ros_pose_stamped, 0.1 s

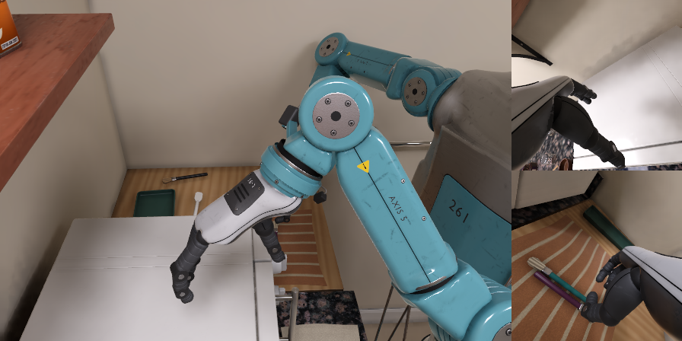R 313 -387 960, 0 -1 -100, 92 -38 0, 12, tips 18 28 107, 18 66 108, 7 44 74. L 549 -4 1318, 0 0 -100, -100 0 0, 96, tips 15 12 123, 21 -106 124, 4 -106 125. Base. Camera 652 301 1704, -32 -73 -60, -92 40 0
right_pose: {position: {x: 0.3125, y: -0.3867, z: 0.9604}, orientation: {x: 0.832, y: 0.555, z: -0.004, w: 0.002}}
right_gripper: {position: 0.0119}
right_thumb: {thumb_x: 0.0180, thumb_y: 0.0279, thumb_z: 0.1067}
right_index: {index_x: 0.0176, index_y: 0.0659, index_z: 0.1083}
right_middle: {middle_x: 0.0067, middle_y: 0.0437, middle_z: 0.0742}
left_pose: {position: {x: 0.5490, y: -0.0037, z: 1.3176}, orientation: {x: 0.707, y: -0.707, z: 0.000, w: 0.000}}
left_gripper: {position: 0.0960}
left_thumb: {thumb_x: 0.0151, thumb_y: 0.0120, thumb_z: 0.1231}
left_index: {index_x: 0.0212, index_y: -0.1056, index_z: 0.1243}
left_middle: {middle_x: 0.0041, middle_y: -0.1062, middle_z: 0.1253}
base: {forward: 0.0000, left: 0.0000, turn_left: 0.000}

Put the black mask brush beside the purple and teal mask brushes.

right_pose: {position: {x: 0.3267, y: -0.4167, z: 0.9704}, orientation: {x: 0.862, y: 0.507, z: 0.000, w: -0.001}}
right_thumb: {thumb_x: 0.0180, thumb_y: 0.0280, thumb_z: 0.1067}
right_middle: {middle_x: 0.0067, middle_y: 0.0438, middle_z: 0.0736}
left_pose: {position: {x: 0.5491, y: -0.0039, z: 1.3175}, orientation: {x: 0.707, y: -0.707, z: 0.000, w: 0.000}}
base: {forward: -0.0001, left: 0.0000, turn_left: 0.000}
